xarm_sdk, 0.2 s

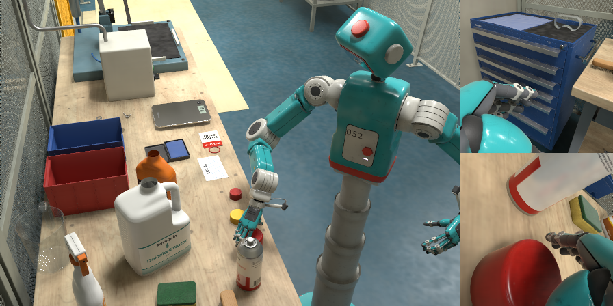R 373 -175 35, 0 0 -100, 100 0 0, 63, tips 10 -22 73, 14 83 75, 3 84 74, -8 84 71, -20 81 57. L 266 237 172, 14 -81 -57, -98 -17 0, 63, tips 10 8 81, 14 -70 82, 3 -70 83, -8 -70 80, -19 -69 68. Camera 1174 227 988, -69 -41 -60, -51 86 0
right.set_servo_cartesian([372.9, -174.7, 34.8, -179.9, 0.0, 90.1])
right.set_gripper_position(850)
right.move_thumb(9.7, -21.7, 73.2)
right.move_index(13.6, 83.2, 74.9)
right.move_middle(2.5, 83.8, 73.9)
right.move_ring(-8.4, 84.1, 71.2)
right.move_little(-19.6, 80.6, 57.4)
left.set_servo_cartesian([265.8, 236.8, 171.6, 179.7, -55.2, -79.8])
left.set_gripper_position(850)
left.move_thumb(9.9, 7.7, 81.3)
left.move_index(13.9, -69.5, 82.1)
left.move_middle(2.6, -69.9, 82.7)
left.move_ring(-8.3, -70.2, 80.2)
left.move_little(-18.6, -68.7, 67.6)

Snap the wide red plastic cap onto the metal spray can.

right.set_servo_cartesian([373.6, -173.4, 34.2, -179.9, 0.0, 90.1])
right.move_thumb(9.7, -21.3, 72.3)
right.move_index(13.6, 85.2, 72.6)
right.move_middle(2.5, 83.5, 74.0)
right.move_ring(-8.4, 84.0, 71.2)
right.move_little(-19.2, 80.4, 57.4)
left.set_servo_cartesian([265.9, 236.9, 171.5, 179.7, -55.2, -79.8])
left.move_thumb(9.9, 7.6, 81.3)
left.move_index(13.9, -69.4, 82.1)
left.move_middle(2.6, -69.7, 82.7)
left.move_little(-18.6, -68.6, 67.6)
